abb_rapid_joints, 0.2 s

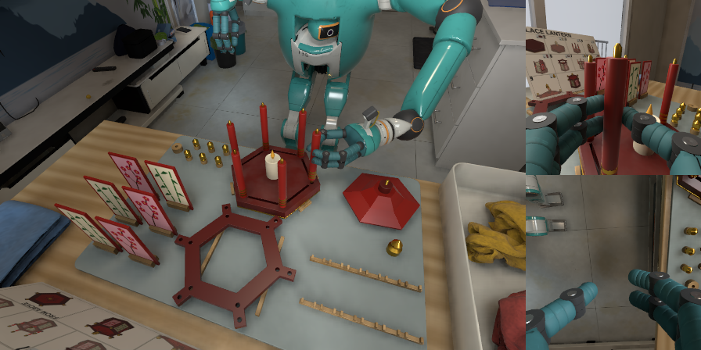R joints 123 65 -62 94 107 -109 62, 509 -172 1032, 0 1 -100, 100 0 0, 30, tips 0 -24 145, 12 22 147, -12 23 146. L joints 114 57 -118 64 -108 -45 -52, 768 132 926, 62 -79 0, -79 -62 2, 11, tips 0 14 144, 12 -14 146, -12 -14 146. Torso joints 369. Base. Camera 1210 192 1340, -62 -27 -74, -33 94 -7
T_ROB_R: MoveAbsJ [123.4,65.4,-62.3,94.3,106.9,-108.5,61.5], vmax, fine, tool0;
T_ROB_R: g_MoveTo 29.7;
T_ROB_R: Set_thumb [0.0,-24.1,145.2];
T_ROB_R: Set_index [11.5,22.4,146.7];
T_ROB_R: Set_middle [-11.5,22.8,146.4];
T_ROB_L: MoveAbsJ [114.0,56.9,-118.1,63.7,-108.4,-44.6,-52.1], vmax, fine, tool0;
T_ROB_L: g_MoveTo 10.8;
T_ROB_L: Set_thumb [0.0,14.2,144.4];
T_ROB_L: Set_index [11.5,-13.6,146.0];
T_ROB_L: Set_middle [-11.5,-13.9,146.1];
Set_torso [369.0];
Set_base [0.0,0.0,0.0];

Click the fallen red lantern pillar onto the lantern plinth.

T_ROB_R: g_MoveTo 30.0;
T_ROB_R: Set_thumb [0.0,-24.4,145.3];
T_ROB_R: Set_index [11.5,22.7,146.8];
T_ROB_R: Set_middle [-11.5,23.1,146.4];
T_ROB_L: MoveAbsJ [113.9,56.8,-118.1,63.6,-108.4,-44.6,-52.1], vmax, fine, tool0;
T_ROB_L: g_MoveTo 0.4;
T_ROB_L: Set_thumb [0.0,-10.5,130.9];
T_ROB_L: Set_index [11.5,6.3,137.1];
T_ROB_L: Set_middle [-11.5,6.4,136.4];
Set_base [-0.1,0.0,0.0];
